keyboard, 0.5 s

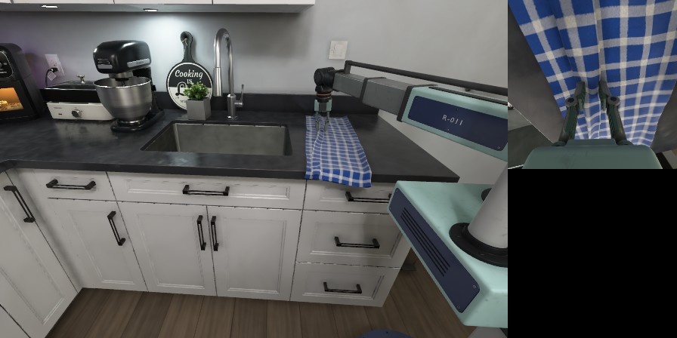R 323 381 1066, 9 100 -1, 95 -9 -29, 24. Base. Camera 1314, 0 50 87, 100 -1 0

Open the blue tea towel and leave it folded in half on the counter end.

> a4 r4 k4 l13 x4
